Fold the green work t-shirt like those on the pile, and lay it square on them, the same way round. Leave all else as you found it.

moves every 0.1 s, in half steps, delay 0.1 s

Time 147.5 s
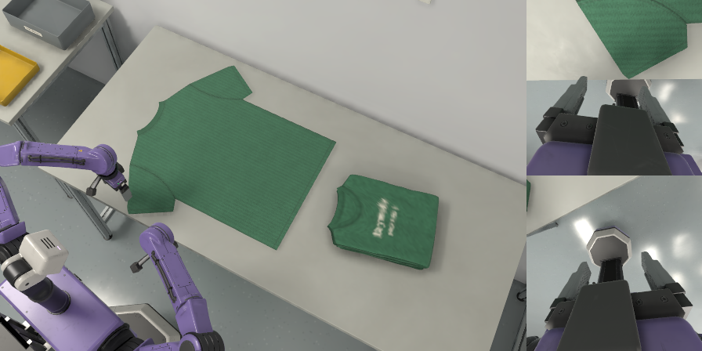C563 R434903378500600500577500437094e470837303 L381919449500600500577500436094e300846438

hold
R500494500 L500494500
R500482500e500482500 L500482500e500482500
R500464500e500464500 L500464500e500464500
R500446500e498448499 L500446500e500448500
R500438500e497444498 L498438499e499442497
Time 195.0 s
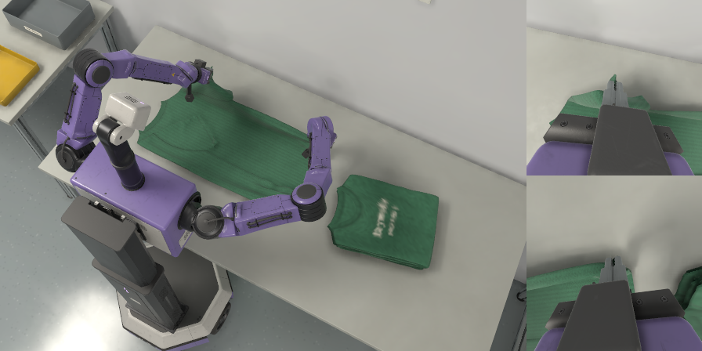C563 R562929504517593533589500454005e540853407 L456901562533572562589500454003e383809493

R477472455525500487500 L468492442504500498500e486470454
R477486455524500489500 L471510441e492478464
R477500457522500488500 L471526441504500498500e492488479
R478514460522500488500 L471540444e492498497
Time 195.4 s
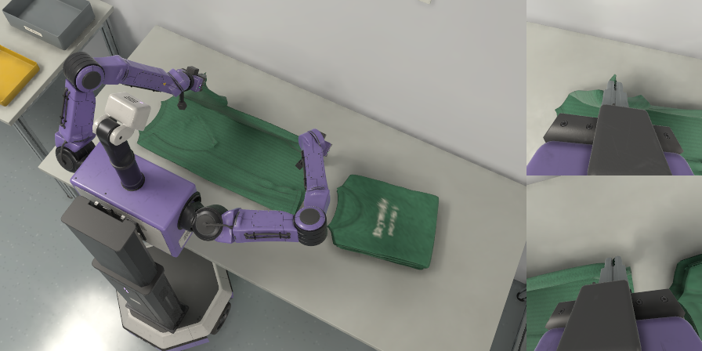C563 R558924496524585546589500453005e541856390 L450899552533570563588500453003e380803485

R479526461522500488500 L471548444503500499500
R478532463522500488500 L470554446503500499500
R480534464521500489500 L471556444e491518541
R482532468518500490500 L472558447504500498500e487526555
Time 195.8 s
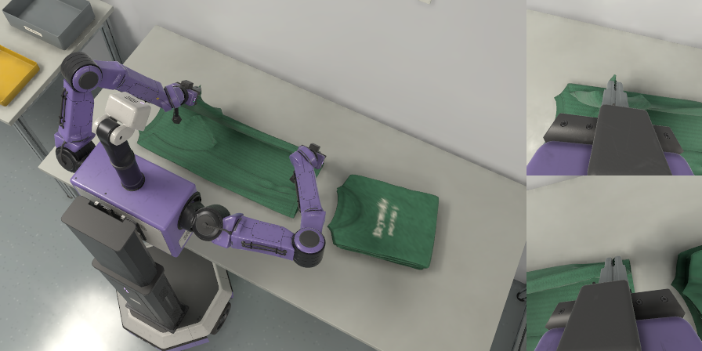C563 R555927490530577557588500453005e539865377 L445906543534569565589500454003e378803486

R486532470517500492500 L473556450e486534564
R487530475514500492500 L473556452e491538563
R488530478513498494500 L475552454501500498500e504536550
R488526481510500495500 L477550455503500499500e518534539
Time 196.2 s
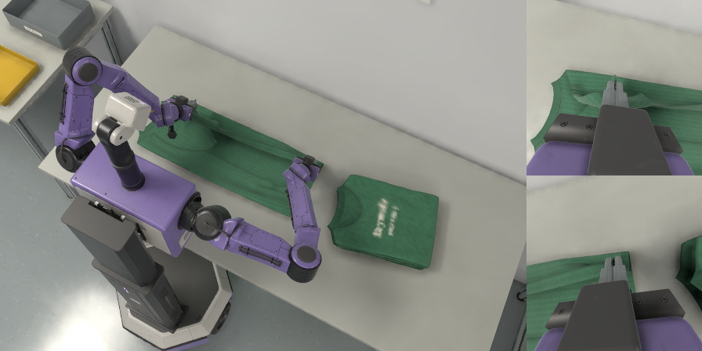C563 R552933484534569564588500453005e535871368 L441915534534567566589500454003e376808495

R492522483508500495500 L478548456e519536538
L479548458503500499500e515544545
L479546461e508552552
L481542467501500498500e504556554
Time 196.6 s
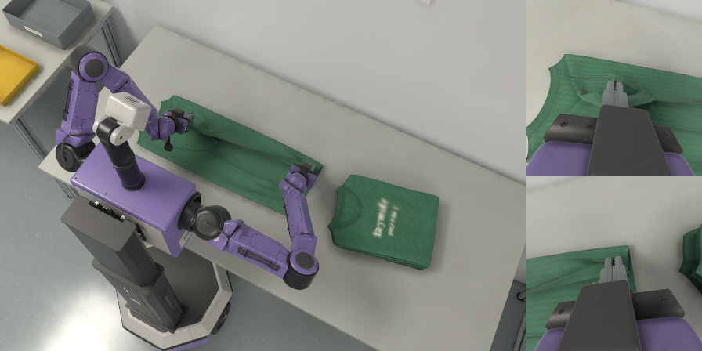C563 R551937481535565568589500453005e533874365 L437924527535566567589500454003e379814502

R500502500 L482540468501500498500e502560553
L485536472e500560549
L485532474503500499500e497560546
L488528478e498554537
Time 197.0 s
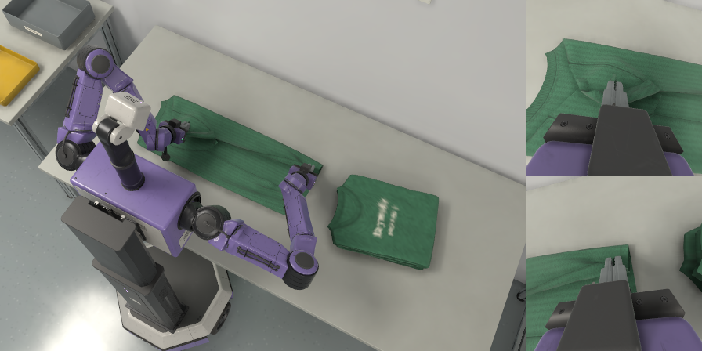C563 R551937481535565568589500454005e533874365 L434931521535565567589500454002e379824511

L488524481501500498500e499546528
L492516486501500498500e501530517
R500498500
hold
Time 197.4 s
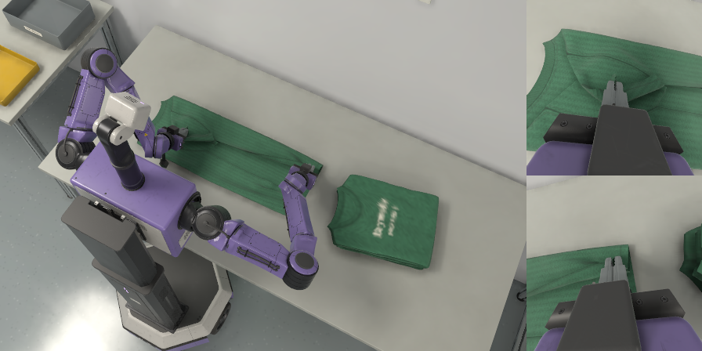C563 R551937481535565568589500454005e533874365 L432935518536564568589500453002e379832517

L500500500
hold
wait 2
L503492507e488498504
L507484511e474498507
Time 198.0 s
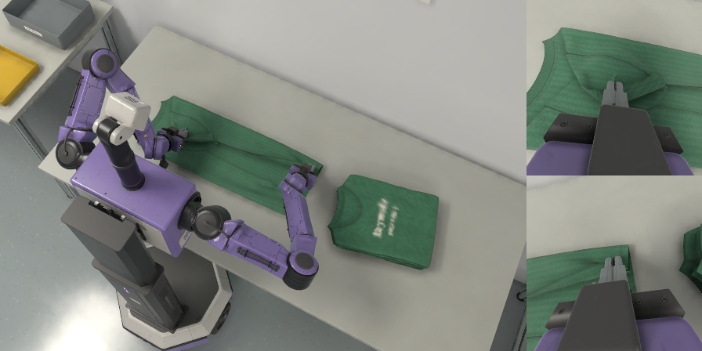C563 R551937481535565568589500454005e533874365 L432935517536564568589500454002e379833517

L510474518e458500511
L510470522e455496507
L512464526e458486500
L514460530
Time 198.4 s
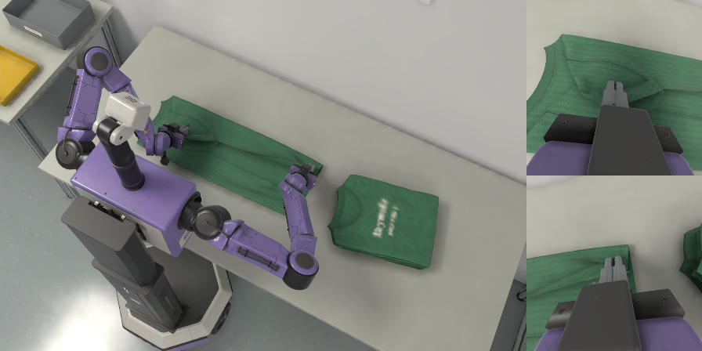C563 R551937481535565568589500454005e533874365 L433932520536564568589500454002e373832518

L518458532
L520454536
L521452542
L523448545
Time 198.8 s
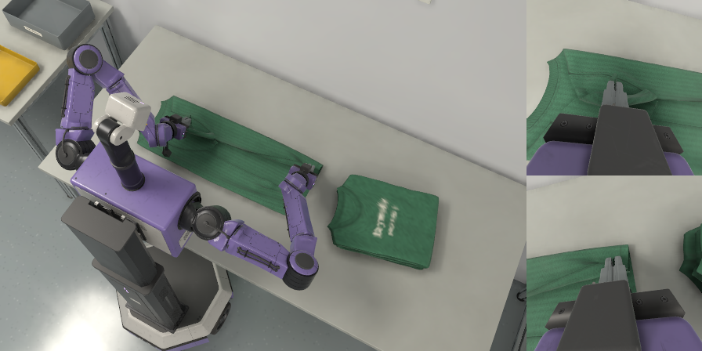C563 R551937481535565568589500454005e533874365 L436925525536564568589500454002e367828517

L524448548
L527444550
L530444554
L530442557
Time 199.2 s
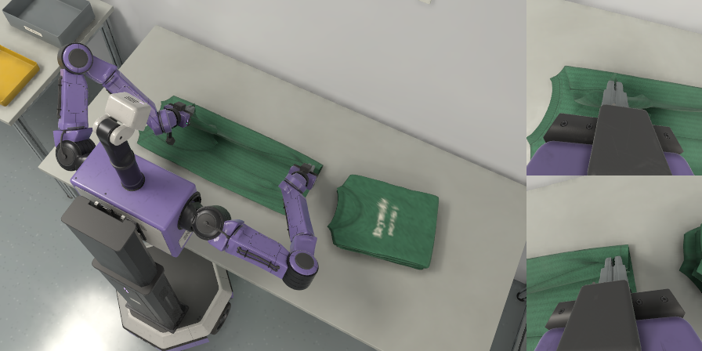C563 R551937481535565568589500454005e533874365 L440916533536564568589500454002e362824514

L533438561
L533436563e484490492
L534438566e490494496
L535444569e498498499
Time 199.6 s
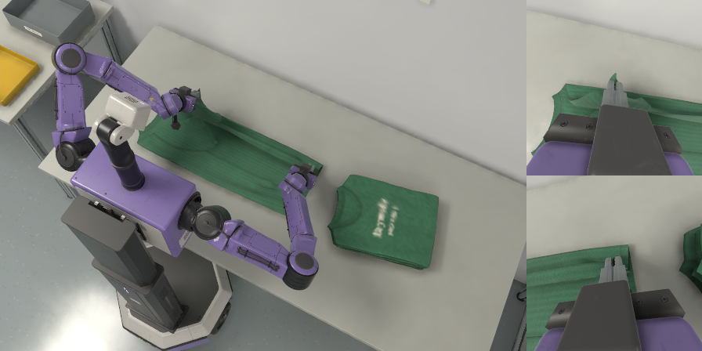C563 R551937481536565568589500454005e533874365 L446906543536564568589500454002e359821512

L537458573e510504504
L539474574e520512510
L530496557e523518512
L518512535e519516512
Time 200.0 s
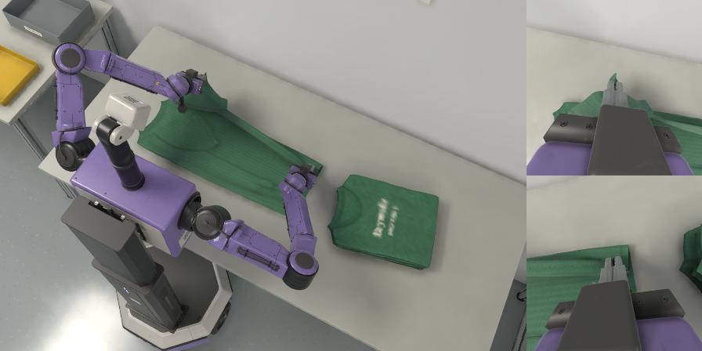C563 R551937481535565568589500454005e533874365 L452899555535565568589500454002e360822513

L498526496e507510507
L480532464e498504503
L468544442e493504503
L465554436e497506505
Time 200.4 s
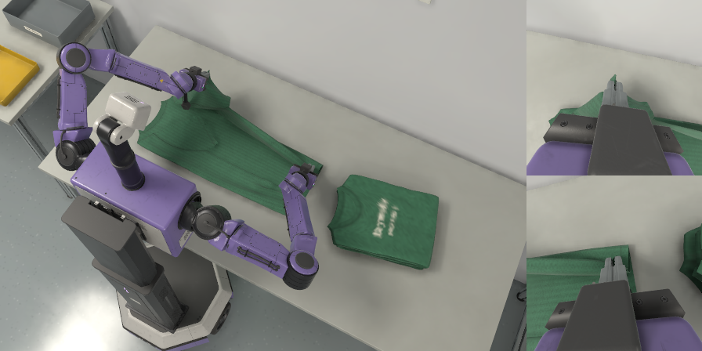C563 R551937482535565568589500454005e533874365 L453902557536564568589500453002e361823514

L466562438e505512508
L469562440e508514510
L470560443
L471558444
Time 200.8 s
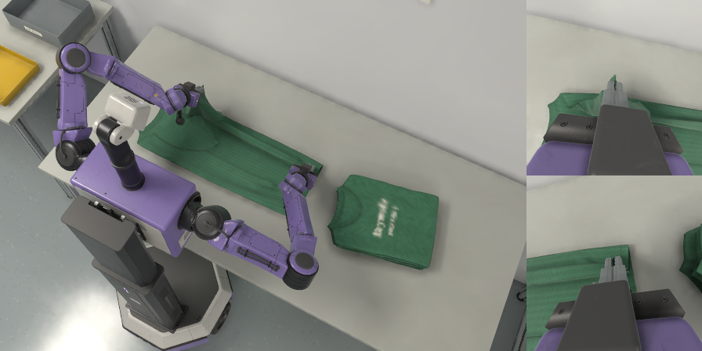C563 R551937481535565568589500454005e533874365 L447911547536564568589500453002e361825515

L474556448
L474554451
L477550455
L477548457
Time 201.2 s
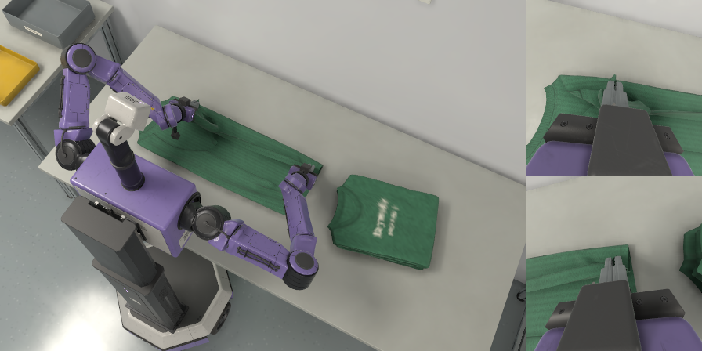C563 R551937481535565568589500454005e533874365 L443921538536564568589500453002e364828517

L479544461
L481542467
L484538469
L485534472
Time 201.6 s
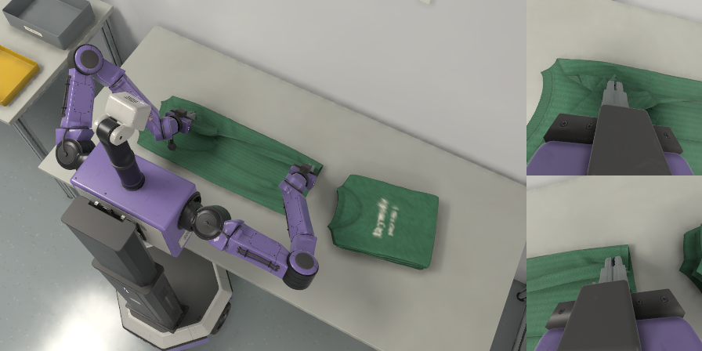C563 R551937481535565568589500454005e533874365 L439928531536564568589500454002e368832519

L487528475
L489524479
L492516486
hold
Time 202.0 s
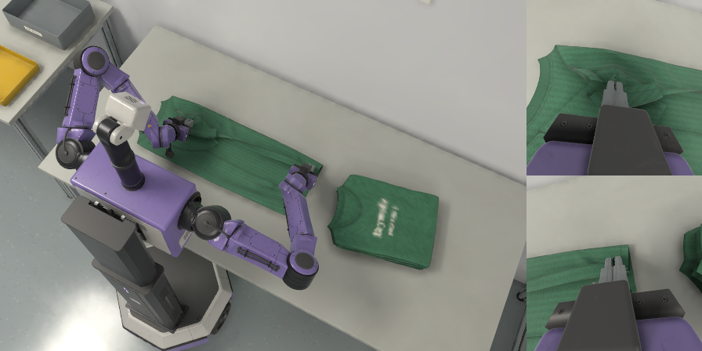C563 R551937481535565568589500454005e533874365 L437934527536564568589500454002e371836520

hold
hold
L496502495
L494502491
L488504485e494512506
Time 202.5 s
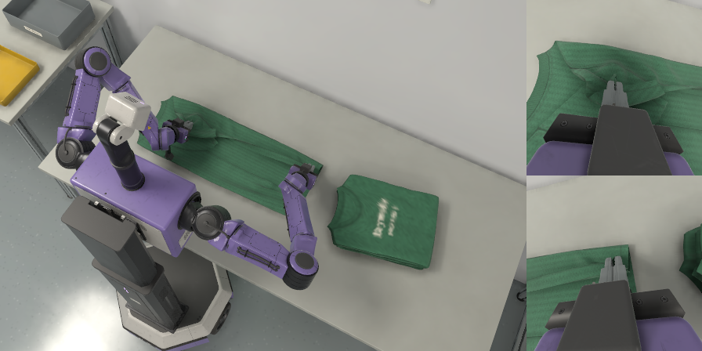C563 R551937481535565568589500454005e533874365 L436935526536564568589500454002e372836521

L486504482e489518510
L486504482e485524512
L489504484e488524511
L492502490e490518508
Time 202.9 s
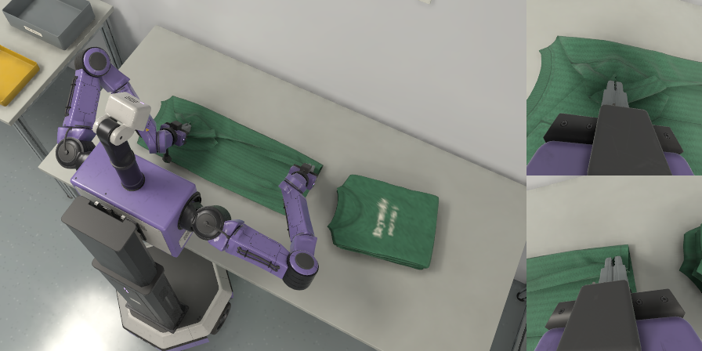C563 R551937481535565568589500454005e533874365 L434935523536564568589500453002e370839522

hold
hold
hold
hold
R500500500500500500504 L500500500499500502510
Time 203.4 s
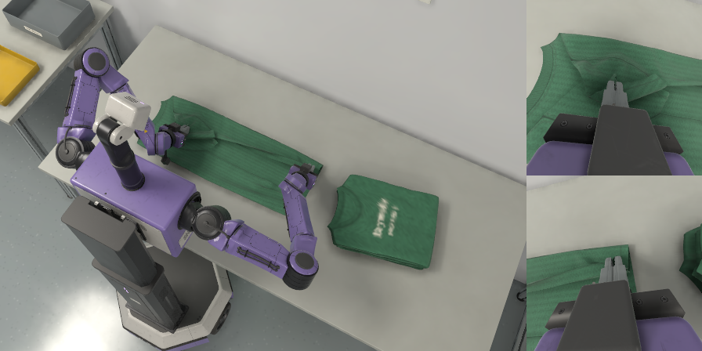C563 R551937481535565568589500454005e533874365 L433936521536564568589500454002e369841523

R500500500500500500514 L500500500499500502516
R500500500499500502500 L500500500497500501500
R500498500497500501516 L500500500497500501516
R499496502496500502500 L500498500496500502500
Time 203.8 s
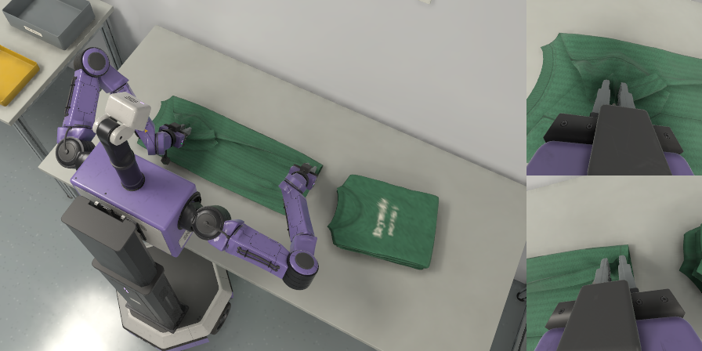C563 R551937481535565568589500454019e533874365 L433936521535565567589500453018e369841523

R499496502494500501511 L502496501496498502511
R501496503490500505500 L501494503491494504500
R501494503486500508510 L502492504485490505510
R500490507481500512500 L505490508479486508500
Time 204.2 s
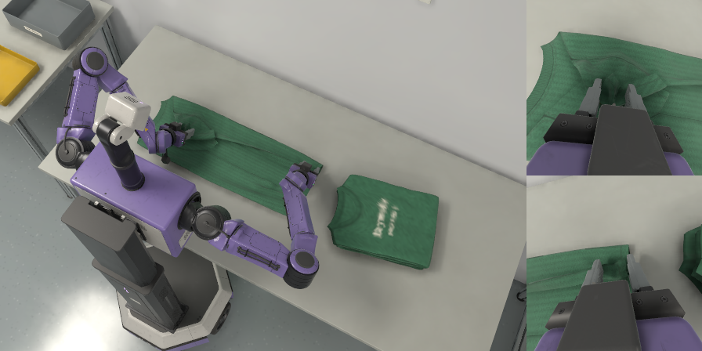C563 R551936482535567565589500454045e534873366 L434935522534567566589500454045e368839523

R498486511478500512512 L511486509475482510512
R498482515475500513500 L516482512474480512500
R497480517473500514511 L520480513472480511511
R496480518473500514500 L522482514472480511500
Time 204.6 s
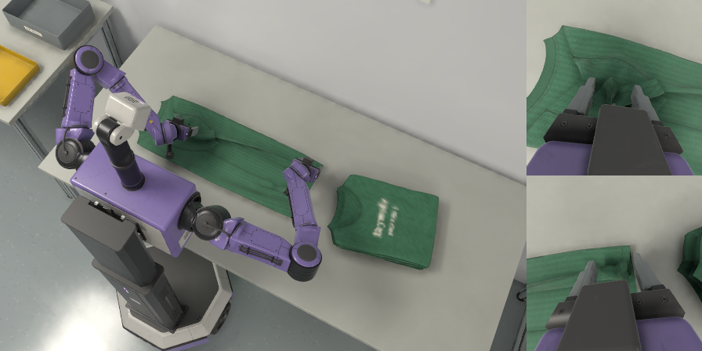C563 R551934483530577557589500454067e536869371 L435933523524577559593499463067e366836521

R493482519473500514503 L522484514470480510503
R493488519472500515500 L522490514469478509500
R493492519472500515500 L522496514468478506500
R494496517471500517500 L522502514468478506500e504518509
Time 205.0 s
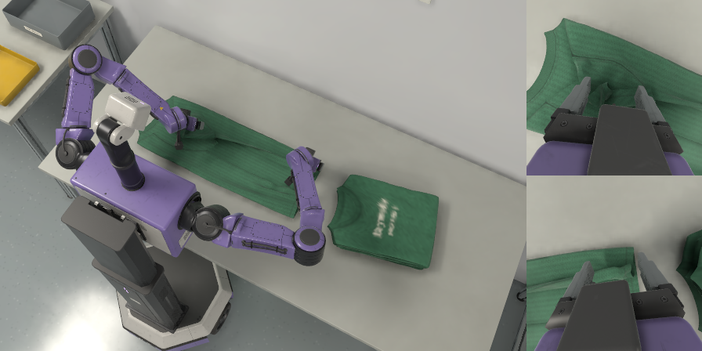C563 R550932486523587544589500453081e540862381 L439930525513587548597500475081e367833520

R491498518472500515500 L522502514469478504500e503524511
R490500515472500515500 L519502514469478504500
R490500515474500515500 L518502513470480503500
R492500514476500511500 L516502512473482502500
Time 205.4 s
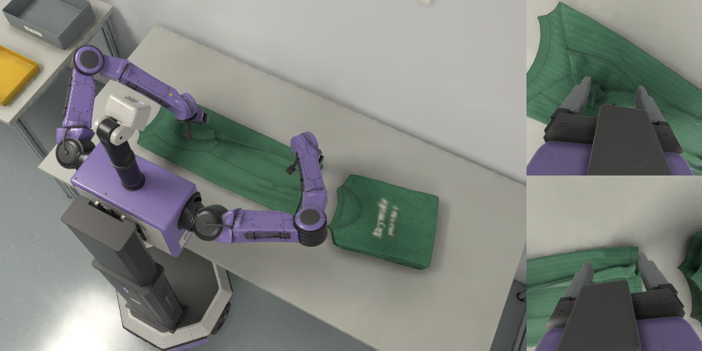C563 R549931489515595528588500453081e541855393 L442931528505595532599499488081e368837521

R493500512479498511500 L515502510477484502500
R493498512483500508500 L514500508482486503500
R495498508486500508500 L512500507485490502500
L507500504490494501500
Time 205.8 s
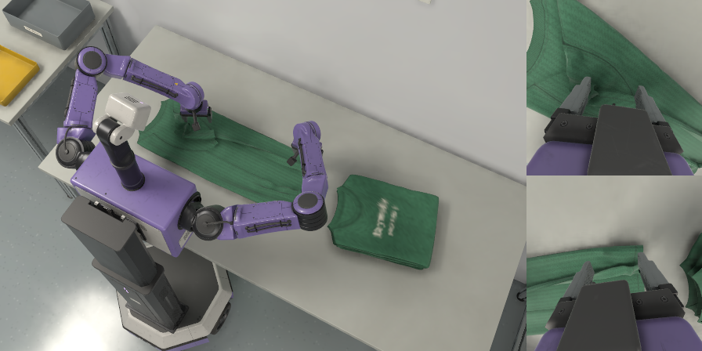C563 R547931491509598516589500454081e540851402 L445931530501598518600500498081e369840522

R496500502
hold
hold
R500500500
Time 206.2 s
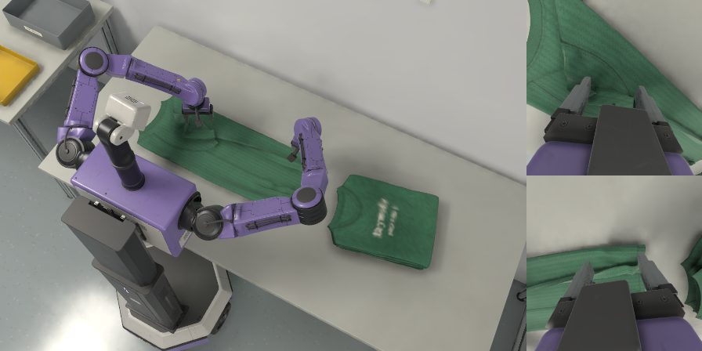C563 R547931492507599512589500454081e540851405 L446931530500599514600500501081e370841523

hold
L499502502
L500506504498502499500
L500512504497506501500
L499514506496508500500
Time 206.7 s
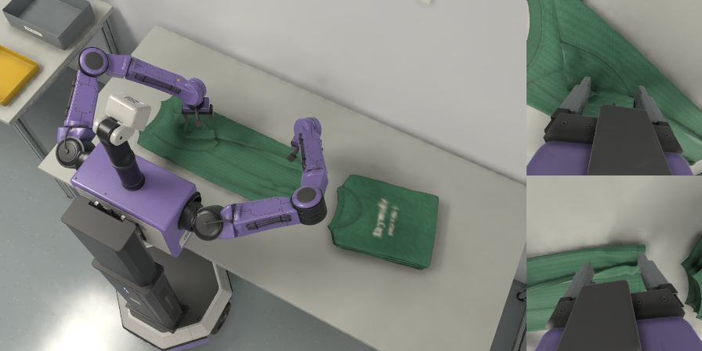C563 R547931492507599512589500454081e540851405 L446932531500599513600500500081e370841523

L499516506494510501500
L499518506494510501500
L500520504494510501500
L500520504494512501500
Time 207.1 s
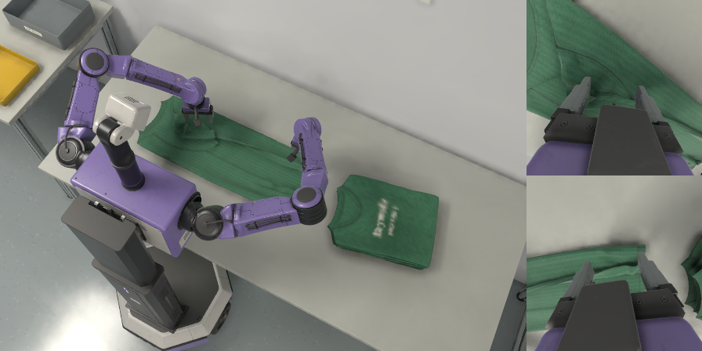C563 R547931492507599512589500454081e540851405 L446934532500599510600500494081e370843524

L500520504493514500500e495524508
L500518504493514500500e495524508
L499520502493516500500e495526508
L499516502493516500500e496522507
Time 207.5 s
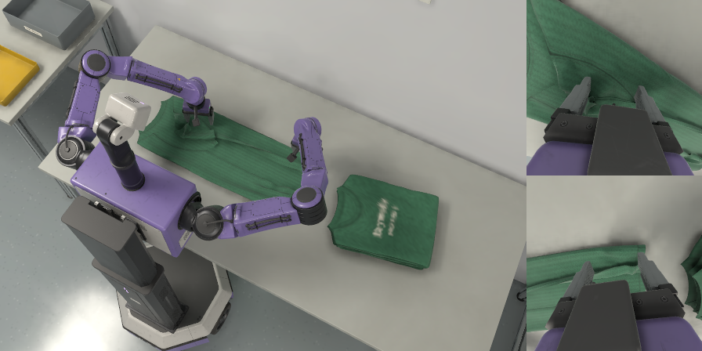C563 R547931492507599512589500454081e540851405 L446938532500600506599500487081e369847525

L498514499492516502500e499524506
L499510497490514501500e500518504
L495508485e496508502
L488506466496498500500e493496500
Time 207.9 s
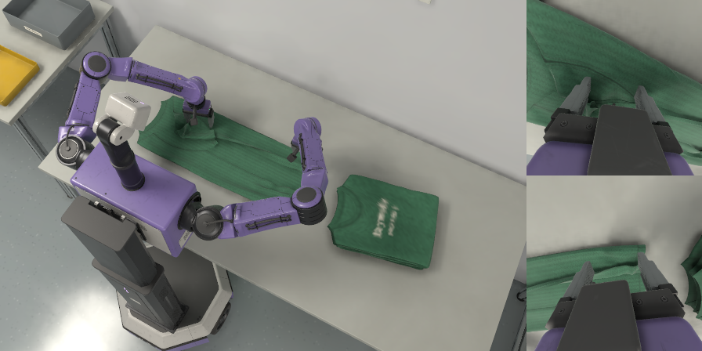C563 R547931492507599512589500454081e540850405 L445940532500600501598500478081e369851526

L480504450497488501500e489486498
L478502441500482500500e488482497
L478500441500480500500
L479502440500478500500
